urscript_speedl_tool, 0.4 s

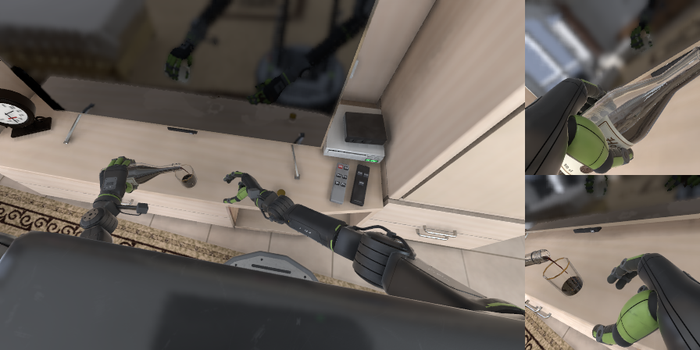R -116 736 340, -84 55 0, 0 0 100, 61, tips 15 9 125, 24 85 126, 6 85 125, -10 40 66, -21 39 60. L -433 706 384, -8 82 57, 10 57 -82, 56, tips 17 -11 124, 20 -83 125, 3 -82 126, -13 -83 122, -28 -89 109. Camera 810, 0 88 48, 100 0 0

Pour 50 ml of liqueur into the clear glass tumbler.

speedl(in_tool([0.000, 0.000, 0.000, 0.00, 0.00, 0.00]), a=5) # right
rq_move(92) # right
set_thumb([0.000, 0.000, 0.000]) # right
set_index([0.000, 0.000, 0.000]) # right
set_middle([0.000, 0.000, 0.000]) # right
set_ring([0.000, 0.000, 0.000]) # right
set_little([0.000, 0.000, 0.000]) # right
speedl(in_tool([0.000, 0.000, 0.000, 0.00, 0.00, 0.00]), a=5) # left
rq_move(144) # left
set_thumb([0.000, 0.000, 0.000]) # left
set_index([0.000, 0.000, 0.000]) # left
set_middle([0.000, 0.000, 0.000]) # left
set_ring([0.000, 0.000, 0.000]) # left
set_little([0.000, 0.000, 0.000]) # left
